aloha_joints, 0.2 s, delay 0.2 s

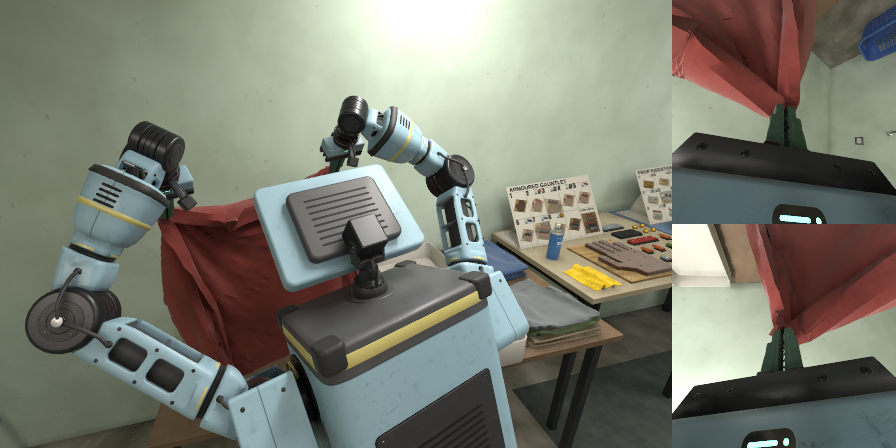R joints 159 27 -83 79 97 -103 54, 481 -151 668, 64 0 -77, 0 100 0, 4. L joints 160 46 -78 89 92 -115 52, 429 317 671, 63 13 -77, -20 98 0, 3. Torso joints 465. Base. Camera -377 278 906, 83 -40 -40, -47 -88 -9
[2.790, 0.804, -1.361, 1.550, 1.612, -2.015, 0.901, 0.03, 2.771, 0.463, -1.447, 1.379, 1.686, -1.799, 0.937, 0.04, 0.465, 0.000, 0.000, 0.000]

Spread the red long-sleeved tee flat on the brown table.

[2.789, 0.803, -1.362, 1.549, 1.609, -2.015, 0.901, 0.01, 2.770, 0.464, -1.447, 1.379, 1.684, -1.797, 0.937, 0.03, 0.465, -0.020, -0.070, 0.135]
